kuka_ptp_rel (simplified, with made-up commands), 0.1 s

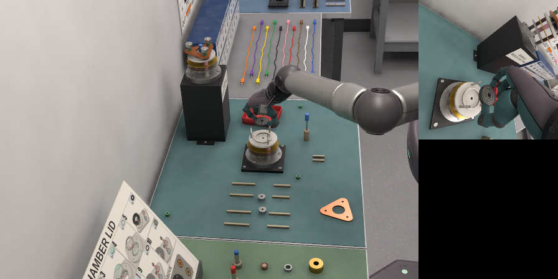R joints -54 72 -80 106 84 38 -33, 572 -57 140, -8 -19 -98, 91 -42 0, 24, tips 17 20 107, 17 73 107, 6 45 63, -10 43 56, -22 42 51. Torso joints 759. Base. Camera 308 1378 1180, 23 -77 -60, -97 -23 -8

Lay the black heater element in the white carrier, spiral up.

PTP_REL {A1 0.18, A2 0.66, A3 0.59, A4 0.16, A5 1.31, A6 -0.37, A7 -0.70}
GRIP(8.4)
